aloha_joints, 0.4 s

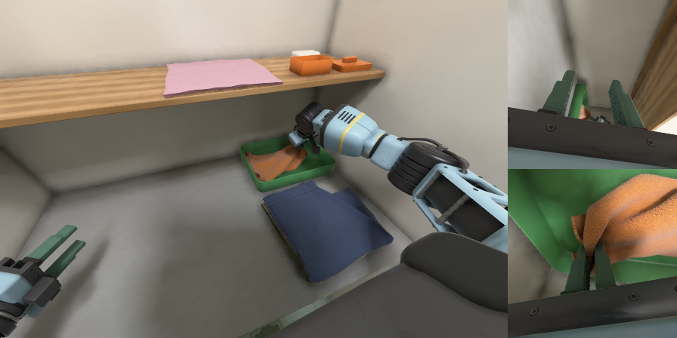R joints 98 43 -70 63 52 -72 14, 701 -449 885, 41 -26 -87, -5 95 -31, 8. L joints 19 23 8 130 53 -42 -122, 509 259 953, 89 -44 -13, 2 -23 97, 46. Torso joints 413. Base. Head -22 42. Camera 188 -31 1326, 69 -28 -67, -38 -93 0
[0.324, 0.404, 0.142, 2.268, 0.924, -0.735, -2.131, 0.42, 1.706, 0.757, -1.223, 1.105, 0.910, -1.256, 0.247, 0.07, 0.413, 0.000, 0.000, 0.000, -0.385, 0.733]

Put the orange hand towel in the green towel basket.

[0.324, 0.404, 0.143, 2.269, 0.924, -0.735, -2.131, 0.42, 1.725, 0.757, -1.247, 1.069, 0.892, -1.264, 0.143, 0.04, 0.413, 0.000, 0.000, 0.000, -0.383, 0.734]
